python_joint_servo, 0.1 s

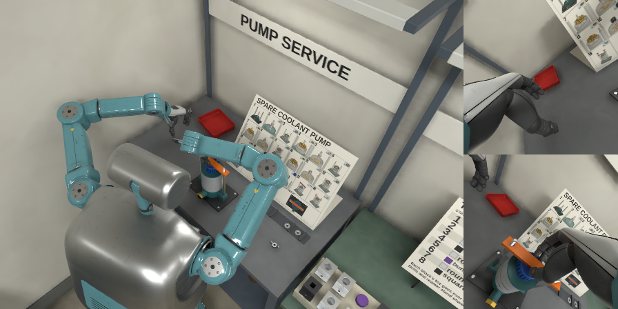R joints 134 11 -98 108 -97 91 -69, 480 1 200, 1 2 -100, 97 -25 1, 23, tips 14 26 124, 24 65 126, 6 65 126. L joints 125 52 -101 108 76 -68 52, 581 223 173, 0 0 -100, -99 13 0, 66, tips 15 -6 125, 24 -87 125, 7 -87 125. Torso joints 200. Base. Camera -255 -453 1240, 58 30 -76, 48 -88 3
right.servo_j([2.346, 0.184, -1.708, 1.890, -1.688, 1.591, -1.206])
right.gripper.move(0.023)
right.move_thumb(0.014, 0.026, 0.124)
right.move_index(0.024, 0.065, 0.126)
right.move_middle(0.006, 0.065, 0.126)
left.servo_j([2.181, 0.910, -1.758, 1.878, 1.331, -1.187, 0.911])
left.gripper.move(0.066)
left.move_thumb(0.015, -0.006, 0.125)
left.move_index(0.024, -0.087, 0.125)
left.move_middle(0.007, -0.087, 0.125)
torso.move(0.200)
base.move(0.000, 0.000, 0.000)

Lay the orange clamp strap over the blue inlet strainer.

right.servo_j([2.365, 0.188, -1.687, 1.870, -1.665, 1.605, -1.235])
right.gripper.move(0.031)
right.move_thumb(0.014, 0.022, 0.124)
right.move_index(0.024, 0.071, 0.126)
right.move_middle(0.006, 0.071, 0.126)
left.gripper.move(0.067)
